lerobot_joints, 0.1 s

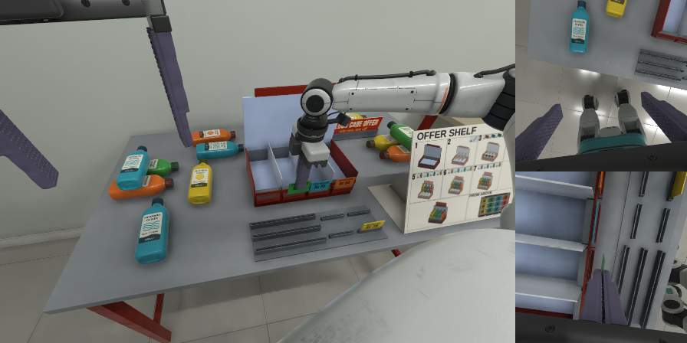R joints 106 67 -114 106 94 -80 147, 432 -354 118, 0 0 -100, -94 34 0, 1. L joints 126 10 -85 82 125 -105 78, 373 0 412, 0 0 -100, 0 -100 0, 128. Torso joints 355. Base. Head -30 43. Camera 142 -41 549, 63 -37 -68, -50 -87 0
{"right_j1.pos": 106.1, "right_j2.pos": 66.5, "right_j3.pos": -114.0, "right_j4.pos": 105.9, "right_j5.pos": 93.7, "right_j6.pos": -79.7, "right_j7.pos": 147.5, "right_grip.pos": 1, "left_j1.pos": 126.3, "left_j2.pos": 10.3, "left_j3.pos": -84.8, "left_j4.pos": 82.2, "left_j5.pos": 124.7, "left_j6.pos": -104.8, "left_j7.pos": 78.2, "left_grip.pos": 100, "t1.pos": 354.9, "forward.pos": 0.0, "left.pos": 0.0, "turn_left.pos": 0.0, "pan.pos": -30.0, "tilt.pos": 43.1}

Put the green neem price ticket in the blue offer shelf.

{"right_j1.pos": 106.7, "right_j2.pos": 64.0, "right_j3.pos": -116.1, "right_j4.pos": 101.5, "right_j5.pos": 95.0, "right_j6.pos": -77.7, "right_j7.pos": 145.0, "right_grip.pos": 0, "left_j1.pos": 126.4, "left_j2.pos": 10.3, "left_j3.pos": -84.7, "left_j4.pos": 81.9, "left_j5.pos": 124.9, "left_j6.pos": -105.0, "left_j7.pos": 78.1, "left_grip.pos": 100, "t1.pos": 353.1, "forward.pos": 0.0, "left.pos": 0.0, "turn_left.pos": 0.0, "pan.pos": -30.1, "tilt.pos": 43.1}
